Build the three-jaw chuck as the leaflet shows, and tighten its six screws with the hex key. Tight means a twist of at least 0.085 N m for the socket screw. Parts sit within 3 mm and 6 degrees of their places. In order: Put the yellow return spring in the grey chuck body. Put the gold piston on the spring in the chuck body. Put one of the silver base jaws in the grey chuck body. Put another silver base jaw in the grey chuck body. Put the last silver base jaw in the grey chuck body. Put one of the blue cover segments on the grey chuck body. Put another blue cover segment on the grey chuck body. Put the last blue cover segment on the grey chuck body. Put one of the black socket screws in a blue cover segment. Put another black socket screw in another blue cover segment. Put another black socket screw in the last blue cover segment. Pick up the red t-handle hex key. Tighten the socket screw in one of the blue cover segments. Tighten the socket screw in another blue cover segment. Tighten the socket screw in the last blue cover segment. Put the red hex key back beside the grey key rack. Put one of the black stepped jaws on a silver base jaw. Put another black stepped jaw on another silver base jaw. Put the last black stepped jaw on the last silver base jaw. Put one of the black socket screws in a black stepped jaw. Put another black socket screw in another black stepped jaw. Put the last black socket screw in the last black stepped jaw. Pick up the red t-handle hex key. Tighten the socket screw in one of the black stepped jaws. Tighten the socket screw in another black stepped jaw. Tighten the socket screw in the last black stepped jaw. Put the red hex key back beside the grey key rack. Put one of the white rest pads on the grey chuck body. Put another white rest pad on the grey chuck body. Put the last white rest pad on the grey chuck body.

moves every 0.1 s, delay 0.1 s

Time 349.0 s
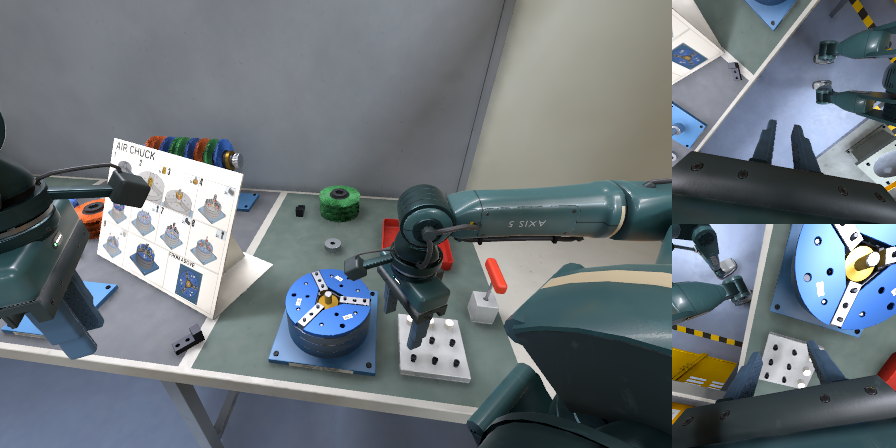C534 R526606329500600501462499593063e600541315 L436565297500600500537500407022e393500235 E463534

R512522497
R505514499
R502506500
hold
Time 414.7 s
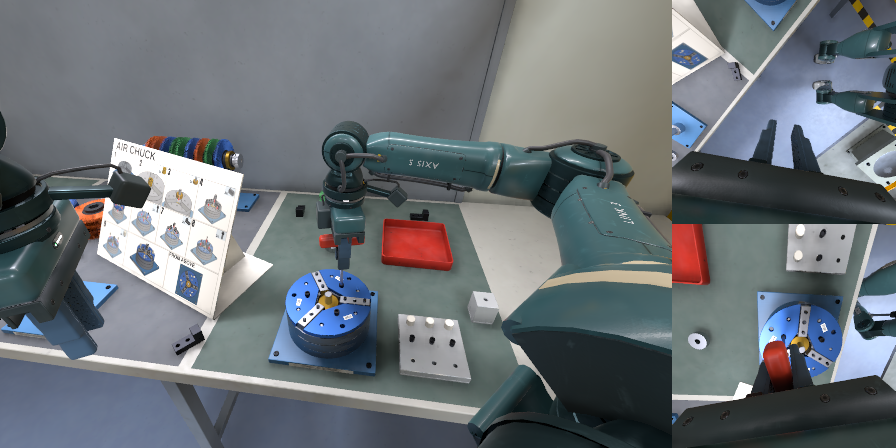C534 R500593356499600499508499400018e573542336 L436565297500600500537500407022e393500235 E463534

hold
hold
R500501500499497500500
R500500500499494500500
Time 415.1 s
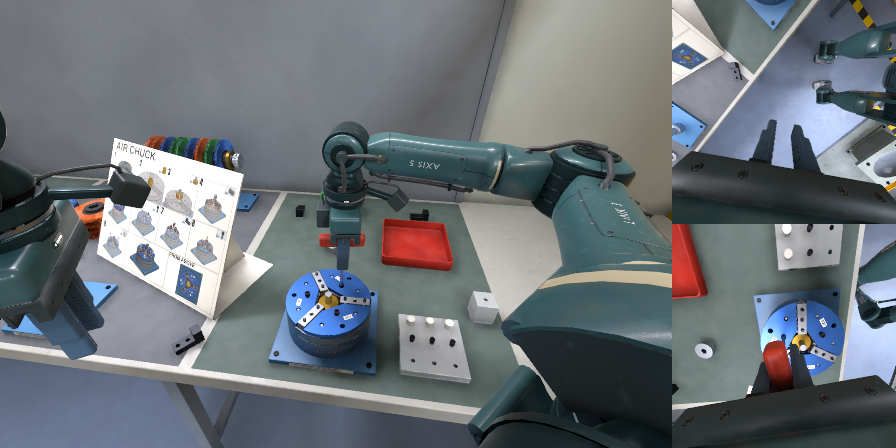C534 R500593356499600499501499400018e573542336 L436565297500600500537500407022e393500235 E463534

R500499500
R500497499500497499500
R500495499
R500494499500496500500
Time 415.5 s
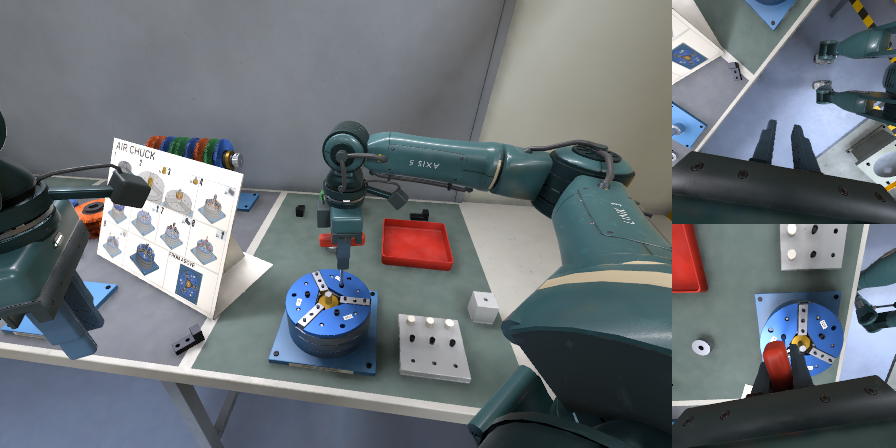C534 R500593356499600498507498400018e573542336 L436565297500600500537500407022e393500235 E463534

R500497500500481500500
R500499501500463500500e499497501
R500500501500453500500
R500500501500452501500
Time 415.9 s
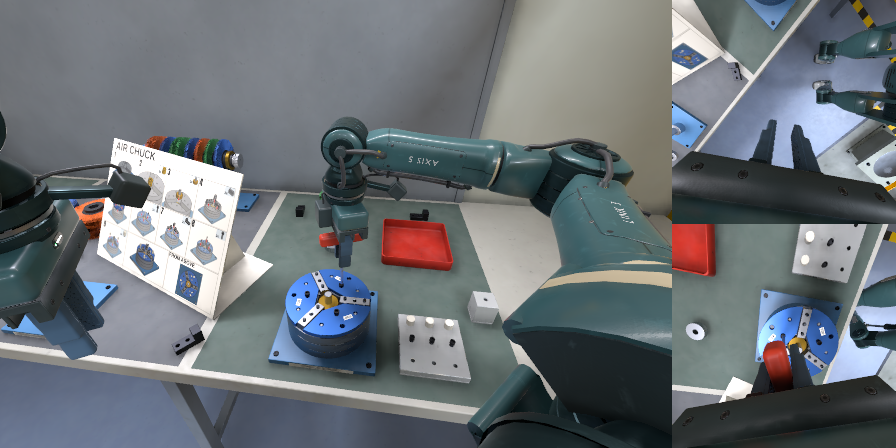C534 R500592356500600498542498409018e572541337 L436565297500600500537500407022e393500235 E463534

R500500501500452500500
R500500501500455500500
R500502500500472500500
R500503500500489500500
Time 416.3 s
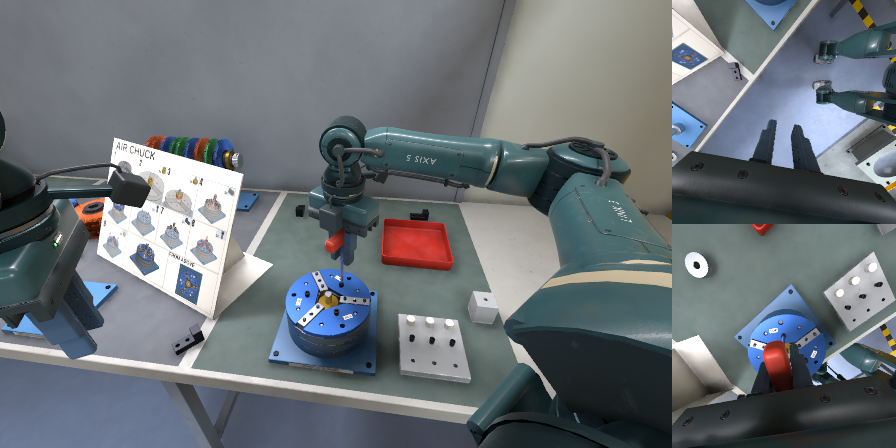C534 R500592357501600497589498454018e572542337 L436565297500600500537500407022e393500235 E463534

R500504500
R500504500
R500503500500500500500
hold
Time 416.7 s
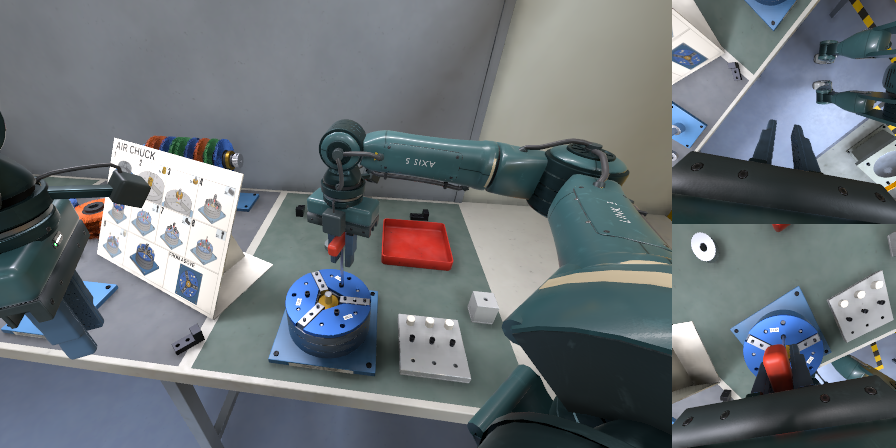C534 R500593356501600497590498457018e572542337 L436565297500600500537500407022e393500235 E463534

hold
R500501500500508500500
R500501500500516500500
R500501499500519500500
R500501499500519500500
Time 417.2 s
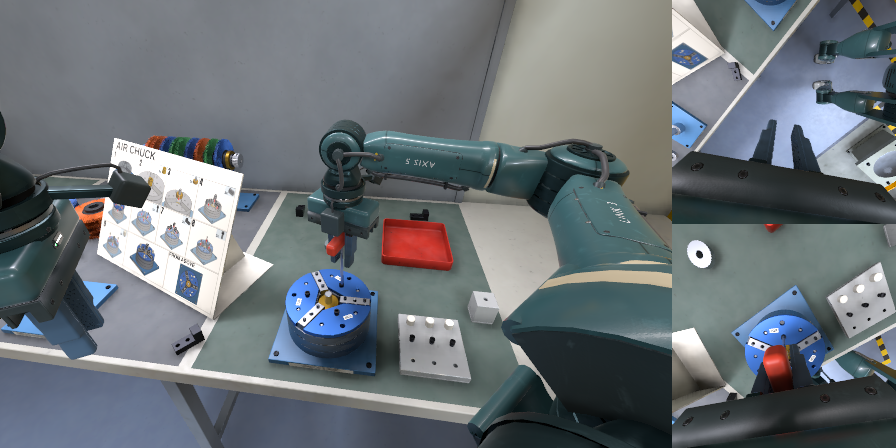C534 R500593357501600498583498445018e572542337 L436565297500600500537500407022e393500235 E463534

R500501500500520500500e501496500
R501501500499520500500
R501501500499520500500
R501501500500519500500
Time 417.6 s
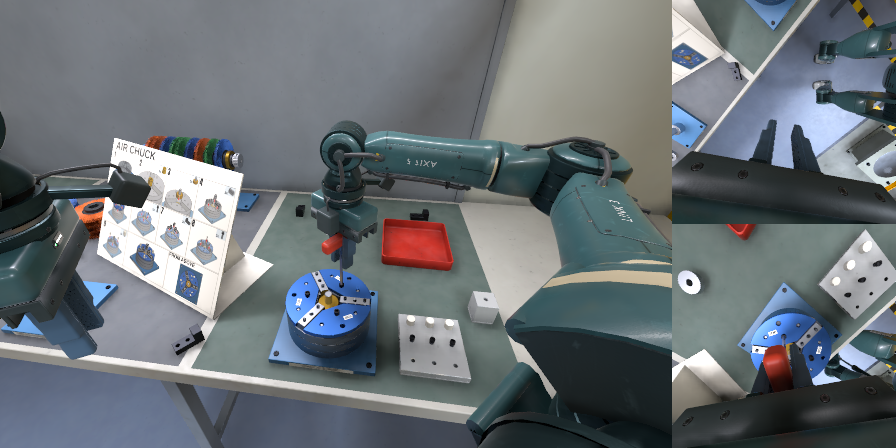C534 R500593356500600497565498424018e573541337 L436565297500600500537500407022e393500235 E463534

R501501499500519499500
R501501499500519499500
R500501499499520499500
R500501499499519499500
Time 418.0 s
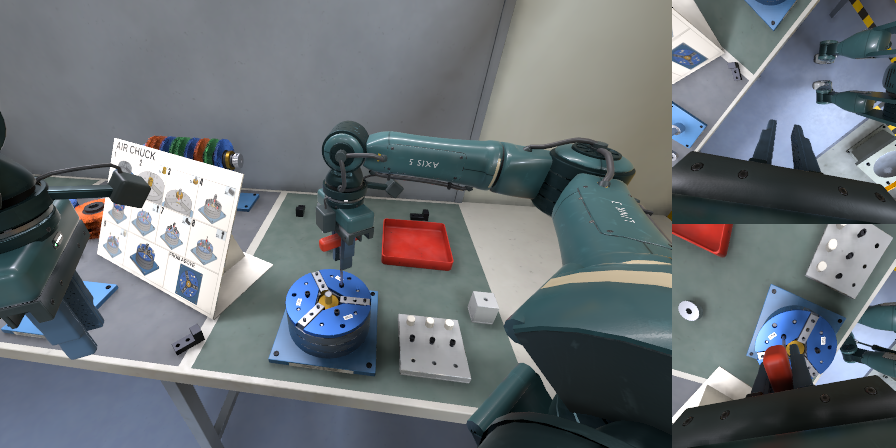C534 R500593356499600498544499410018e573541336 L436565297500600500537500407022e393500235 E463534

R500501499499519499500
R500500499500519500500
R501500499500519500500
R500500499499518500500
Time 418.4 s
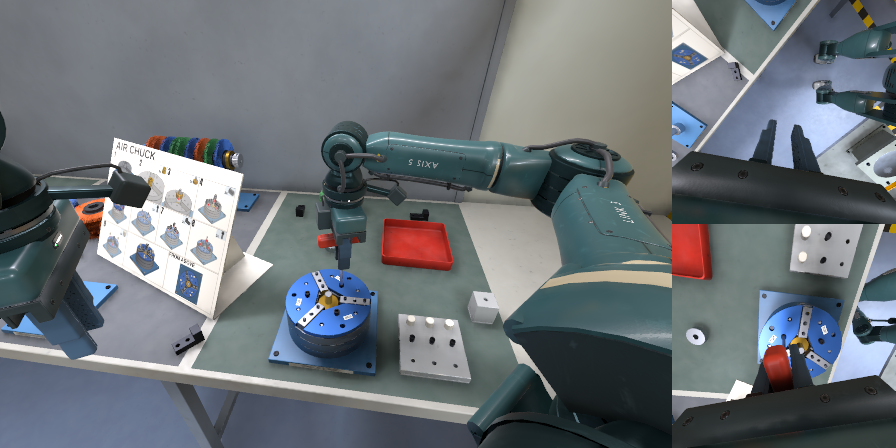C534 R500593356499600499517499401018e573542336 L436565297500600500537500407022e393500235 E463534

R500501500499511500500
hold
hold
R500501499500497500500
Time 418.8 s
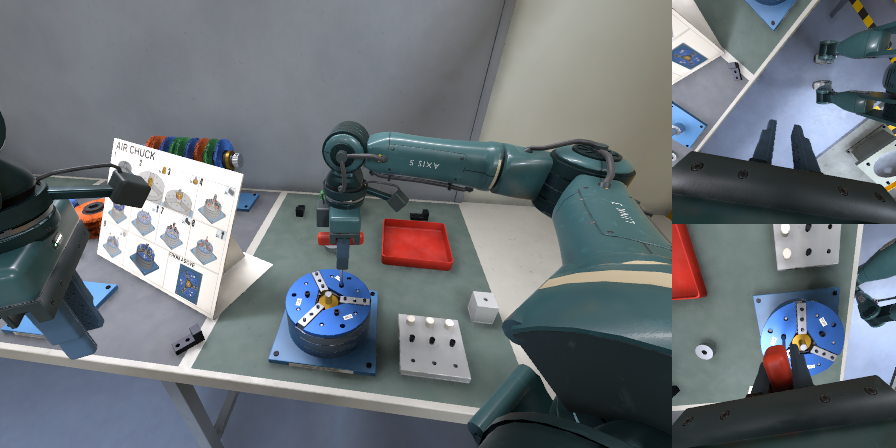C534 R500593356499600499500499400018e573542336 L436565297500600500537500407022e393500235 E463534

R500500499500494500500
R500499500499495500500
R500497500
R500496500
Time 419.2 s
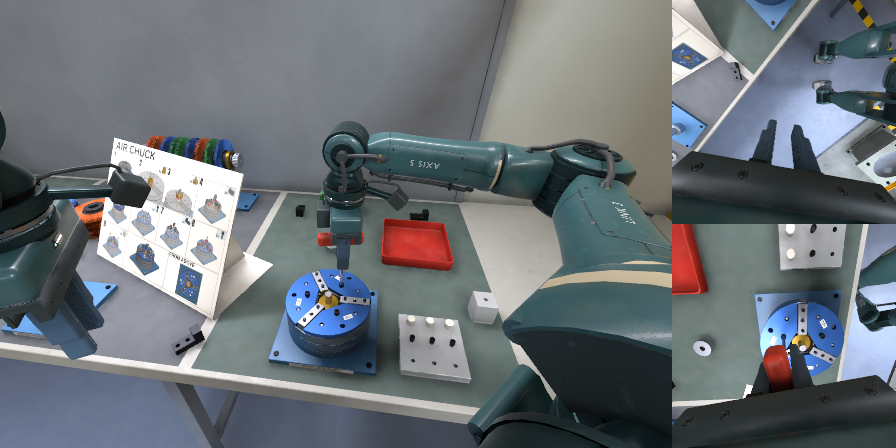C534 R500593356499600498505498400018e573542336 L436565297500600500537500407022e393500235 E463534

R500495500501496500500
R500497500501478500500
R500499501500458500500
R500500501500448500500e499498501
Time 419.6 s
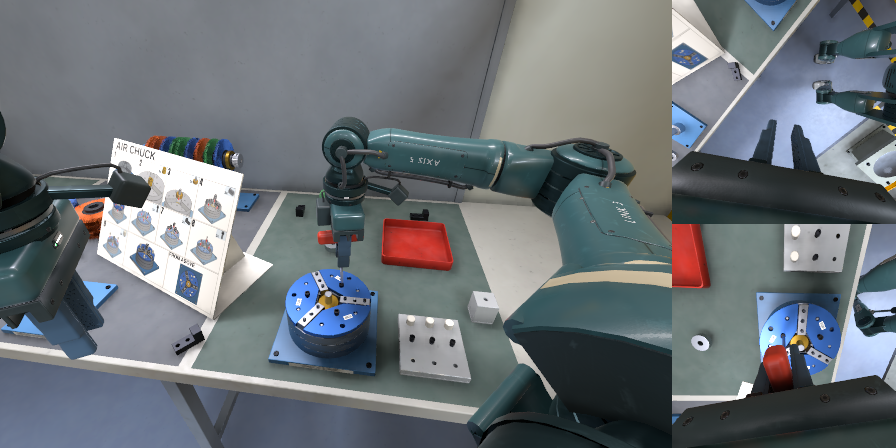C534 R500592356499600498518498402018e573541336 L436565297500600500537500407022e393500235 E463534

R500500501500446500500
R500499500500446500500
R500500500500445500500
R500500501500446500500
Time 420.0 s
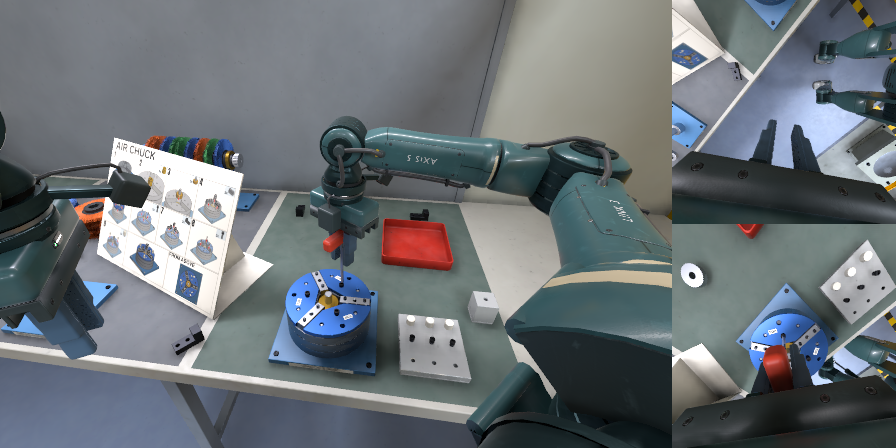C534 R500592356501600497586498450018e572541337 L436565297500600500537500407022e393500235 E463534

R500500501500445500500
R499500500500446501500e499496501
R499500500500446501500
R500499500501445500500
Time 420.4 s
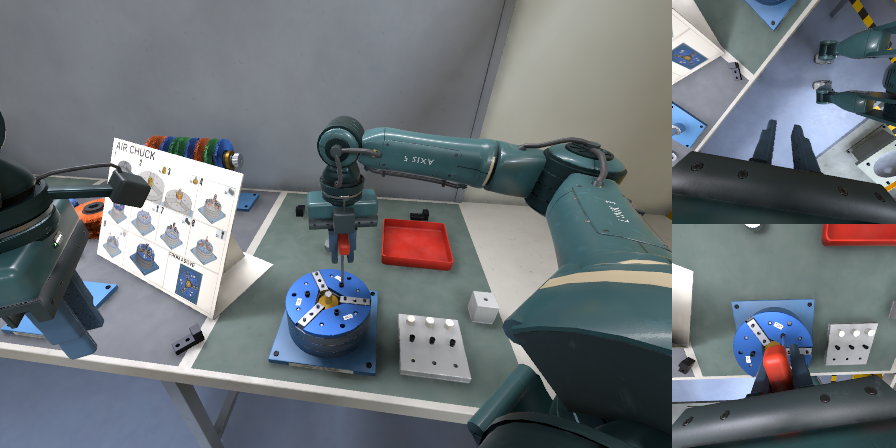C534 R500592356502600498597499526018e571541337 L436565297500600500537500407022e393500235 E463534

R500500500501446500500
R499500500500446500500
R499500500499445500500
R500500500500445500500
